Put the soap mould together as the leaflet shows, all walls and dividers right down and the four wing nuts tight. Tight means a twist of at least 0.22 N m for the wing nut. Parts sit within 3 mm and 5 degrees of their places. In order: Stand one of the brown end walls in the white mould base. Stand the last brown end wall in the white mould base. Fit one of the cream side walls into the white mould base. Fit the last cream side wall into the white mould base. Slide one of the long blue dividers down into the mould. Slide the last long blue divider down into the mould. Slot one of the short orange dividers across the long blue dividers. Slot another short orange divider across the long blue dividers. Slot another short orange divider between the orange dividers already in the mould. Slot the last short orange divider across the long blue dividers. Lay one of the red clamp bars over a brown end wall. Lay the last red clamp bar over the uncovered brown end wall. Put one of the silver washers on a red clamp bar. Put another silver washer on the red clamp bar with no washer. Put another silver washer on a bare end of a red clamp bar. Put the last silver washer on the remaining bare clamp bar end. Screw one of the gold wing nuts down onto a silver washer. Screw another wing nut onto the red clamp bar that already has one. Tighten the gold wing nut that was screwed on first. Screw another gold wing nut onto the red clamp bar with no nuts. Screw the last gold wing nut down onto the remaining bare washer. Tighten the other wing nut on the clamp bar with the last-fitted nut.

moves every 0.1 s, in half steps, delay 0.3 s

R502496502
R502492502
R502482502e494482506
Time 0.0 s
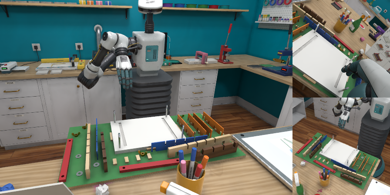C523 R478578485500600500527500404096t515488623i521606624m504606625r487607622l472604602e416584521

R504468502e494468510
R504454504498500500500e494456512
R504446504e498452506
R502442502e500450502
R502448502e498452506
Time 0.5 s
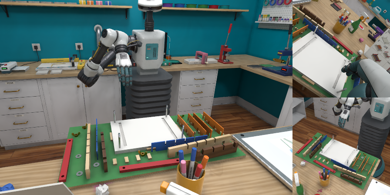C523 R477573485501600500527500404096t515488623i521606624m504606625r487607622l472604602e417581521

R502456502e496456510
R502458502e496458510
R504458500e496458508
R504458500e496458508
R504458502e494458508
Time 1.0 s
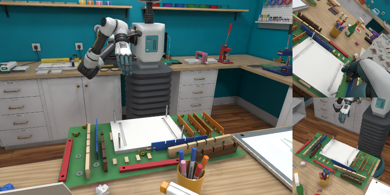C523 R477560485501600500527500404096t515488623i521606624m504606625r487607622l472604602e418570521

R504458502e492458508
R502458502e494458508
R502462502e492458508
R502462502e492460508
R504464500e492460508
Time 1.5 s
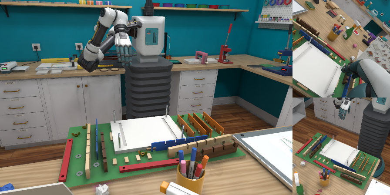C523 R477549485501600500527499404096t515488623i521606624m504606625r487607622l472604602e419559522

R504474500e487466514
hold
hold
hold
R502494502
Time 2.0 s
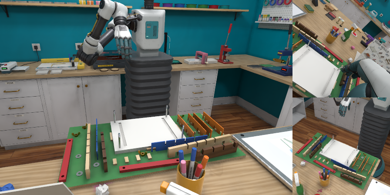C523 R477541485501600500527500404096t515488623i521606624m504606625r487607622l472604602e419550523

hold
B500500501
B503499509
B509497522
B514494537
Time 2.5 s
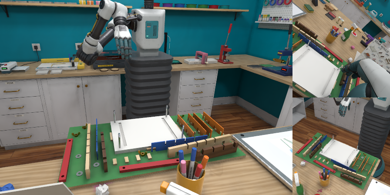C523 R477542485501600500527500404096t515488623i521606624m504606625r487607622l472604602e418550524

B519493550
B523492560
B527491567
B528490570
B528490572
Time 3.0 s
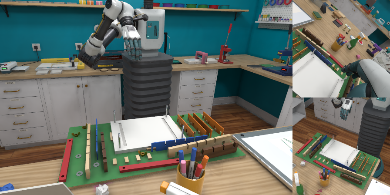C523 R490541475501600500539499408096t515488623i521606624m504606625r487607622l472604602e425549509

B526491569
B524492563
B521493554
B516495541
R500494506500500500500 B511496528
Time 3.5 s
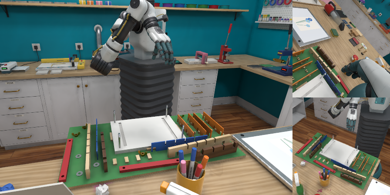C523 R522542459501600500562500421096t515488623i521606624m504606625r487607622l472604602e450550475

B505498513
hold
hold
hold
hold
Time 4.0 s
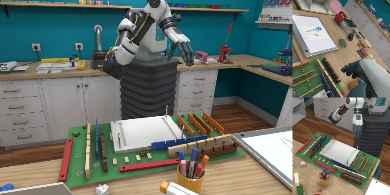C523 R538542455500600501570500429096t515488623i521606624m504606625r487607622l472604602e467549460

hold
hold
hold
hold
hold
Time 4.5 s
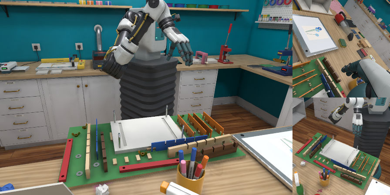C523 R537542455501600501570500429096t515488623i521606624m504606625r487607622l472604602e467550461

hold
R506498502502500498500
R514498503504502494500
R520498503506504490500
R524498503508504488500
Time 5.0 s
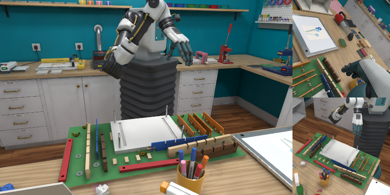C523 R537541455501600501570500429096t515488623i521606624m504606625r487607622l472604602e467550461

R530498503511504484500
R538498504513506480500
R542498504515508477500
R548498504519510473500
R552496504523512471500
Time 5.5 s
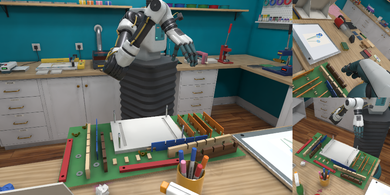C523 R543542455512599508568498426096t515488623i521606624m504606625r487607622l472604602e468551462

R554494502527512469500
R558494502529514465500
R560492500534516463500
R560490496536518461500
R558488494540520460500
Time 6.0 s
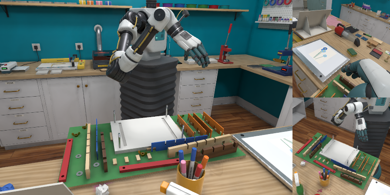C523 R559541456541587528558498419096t515488623i521606624m504606625r487607622l472604602e471558466

R558486490546522458500
R555486486550522456500
R553488480552524454500
R547490472554526454500
R541492466560528452500
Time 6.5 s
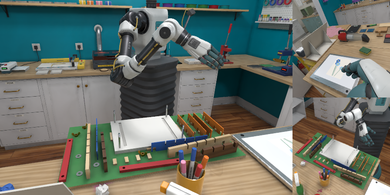C523 R575537455571555543545511412096t515488623i521606624m504606625r487607622l472604602e474564470

R534498459562528452500
R526504455564530453500
R518512447566532451500
R508522442568532449500
R496532440568532449500
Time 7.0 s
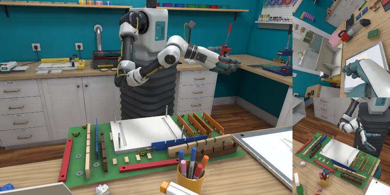C523 R586534445593497537535541416096t515488623i521606624m504606625r487607622l472604602e477572479

R486542439566534449500
R477550437568536445500
R466554441566536443500
R456556442565536439500
R448554444563536434500
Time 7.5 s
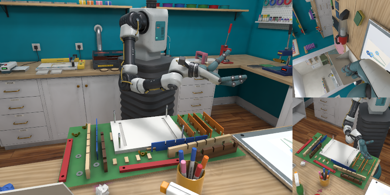C523 R586541426582444490540570441096t515488623i521606624m504606625r487607622l472604602e480580492

R440550444563538428500
R434542441561538420500
R428536441559540414500
R426526439558540408500
R432524441556540404500
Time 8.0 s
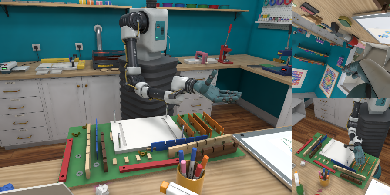C523 R570555408529433431568565466096t515488623i521606624m504606625r487607622l472604602e485585503

R444522448550538406500
R458520458546534412500
R469520465545532418500
R483524473543530422500
R497524482541528428500
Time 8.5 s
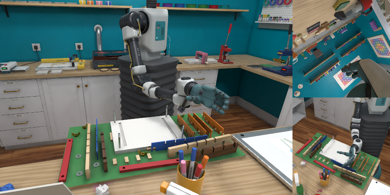C523 R550566391460482410590514458096t515488623i521606624m504606625r487607622l472604602e495583503

R508524490539524434500
R518524499541524436500
R526524505540522442500
R532520511538520447500
R535520517536518451500
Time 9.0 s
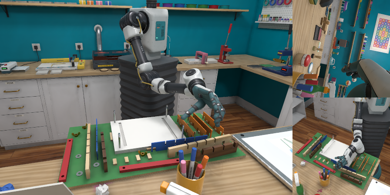C523 R547577386449547428572479434096t515488623i521606624m504606625r487607622l472604602e506578497

R539516522536516457500
R541512524536514461500
R541506526533514465500
R539504526529512469500
R537502526527510473500
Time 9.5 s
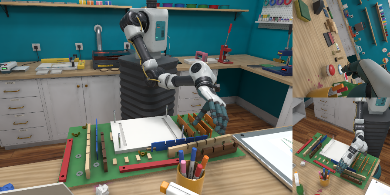C523 R557585391470586460549478415096t515488623i521606624m504606625r487607622l472604602e514572493

R535500525527508479500
R531496525523506481500
R529494523519506485500
R523494521517504487500
R519492517512502490500
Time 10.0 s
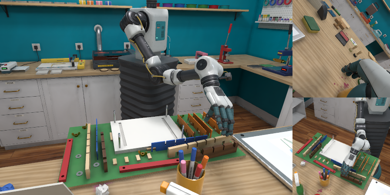C523 R568587398490599487536491407096t515488623i521606624m504606625r487607622l472604602e519567489

R512494512510502492500
R508494508
R504496506502502498500
hold
hold
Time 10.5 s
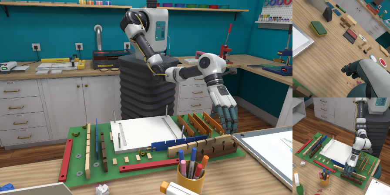C523 R573587402500600499532500405096t515488623i521606624m504606625r487607622l472604602e522564488

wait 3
R498494504
R498492506
hold
hold
R502496502
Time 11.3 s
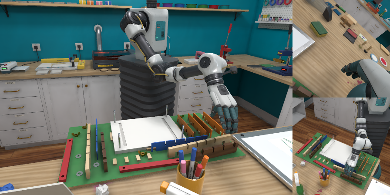C523 R573587403500600500532500405096t515488623i521606624m504606625r487607622l472604602e522564488

hold
hold
Ri501500500m501500500r500484501l500495502
Ri502500500r500456492l502471507
Rm502500500r502437465l506442492
Ri502500500r503451448l507441464
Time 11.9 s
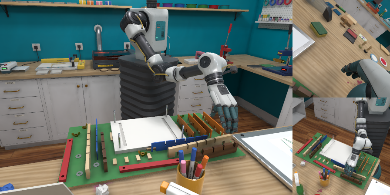C523 R573587403500600500532500405096t515488623i521606624m504606625r487607622l472604602e522564488

Rr503477456l505465455
Rl501492466
Rr500500495l500500486
Rt500503501i500496501m500496500r500500496l501500494
Rt500512501i500485501m500488500
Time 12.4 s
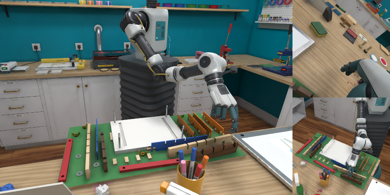C523 R573586403500600500532500405096t515488623i524605624m506606625r490540572l479538569e522564488

Rm500488500r500500497
Rt500513500i500489500m500488500
Rt500511500i500489500m500488500
Rt500513500i500488500m500488500
Rt500514500i500489500m500488500
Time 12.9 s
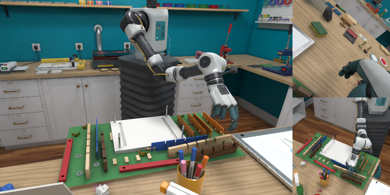C523 R573587403500600500532500405079t515499624i524591626m506595625r490540566l479539560e522564488

Rt500512500i500488500m500488500
Rt500510500i500488500m500488500
Rt500509500i500494500m500489500
Rt500508500i500495500m500495500
Rt500503500m500496500
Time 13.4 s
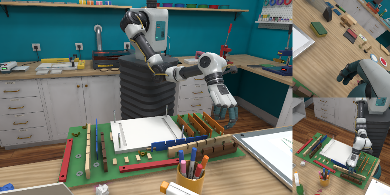C523 R573587403500600500532500405044t515517624i524575626m506577625r490540566l479539560e522564488

Rt500503500
Rt500505499i500496499m500495499r500500499
Rt500502500i500499500m500499500r499500500
hold
R500498504
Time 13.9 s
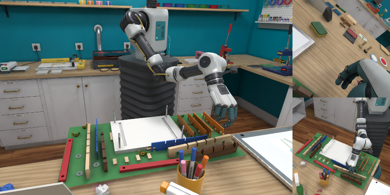C523 R573587403500600500532500405028t515525624i524568626m506568625r490540566l479539560e522564488

R500514504t500499500i500501500
R500536502500498500500
R500562502
R500578502
R500574504
R500556504500500500500r501500500
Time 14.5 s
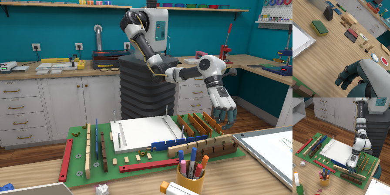C523 R573590403500600500532500405026t515526624i524567626m506567625r490540566l479539560e521565489

R500532504
hold
hold
hold
hold
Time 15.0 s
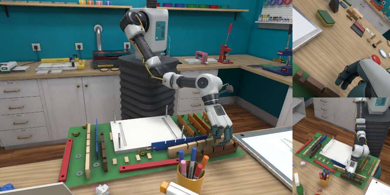C523 R573607403500600501533501405026t515526624i524567626m506567625r490540566l479539560e519568491

R500516500
R500536498
R500544500
R500538502
R500522504
hold
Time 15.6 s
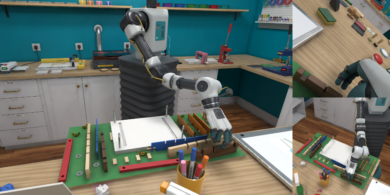C523 R573611403500600501533501405026t515526624i524567626m506567625r491540566l479539560e519568491

hold
hold
Rt500505500i500494500m500495500
hold
Ri500494500m500495500
Rt500504500i500494500m500495500
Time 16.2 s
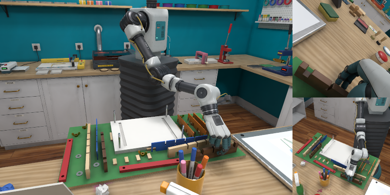C523 R573617402500600500533500405026t515526624i524567626m506567625r491540566l479539560e519568491

Rt500503500i500494500m500495500
Rt500504500i500494500m500495500
Rt500504500i500495500m500495500
Rt500499500i500499499m500494500
Rt500505498i499496498m500498498
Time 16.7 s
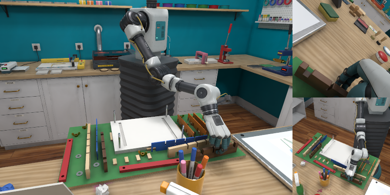C523 R573617402500600500533500405012t515533624i524559626m506559626r491540566l479539560e519568491

Rt501512496i498493497m500496497r500500498l500500498
Rt502520493i498492497m500495496r500500497l500500497
Ri498491497m500493497
Rr500500497l501500497
R500482502t502517495r500500497
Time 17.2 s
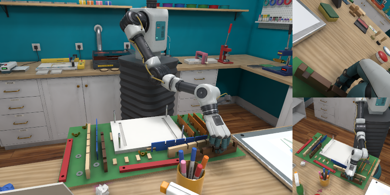C523 R573617402500600500533501405009t515532624i524556625m506556625r491540566l479539559e519568491

R500456502m499492496l501501498
R500424502t502516495r499500497l500500498
R500400502
R494400510500494500500r500500497l500500498
R483414521500484502500
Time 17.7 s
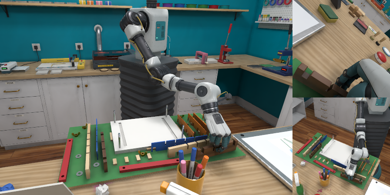C523 R573614402500600500532500405007t515534624i524556626m507557625r491540561l480539555e519568491

R471446533502472506500
R464472539502466506500r500501499l500501499
R460492542502462506500
R460498542502462504500
R460498542502462504500r499501499l500501499
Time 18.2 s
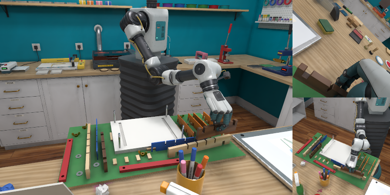C523 R570592406499600500543501410007t515534624i524556626m506557625r491540558l479540553e517569490

R462498543502462506500
R462498543502462506500
R460496542504462506500r500502499
R460496542504462506500
R460498542502462504500
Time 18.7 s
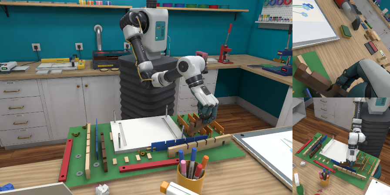C523 R559592417494600499573504432007t515534624i524556626m506557625r490541557l478541551e503577493

R460498542502462504500
R460498542502462504500
R462498543504462506500
R462498545504462506500
R462498543502462504500
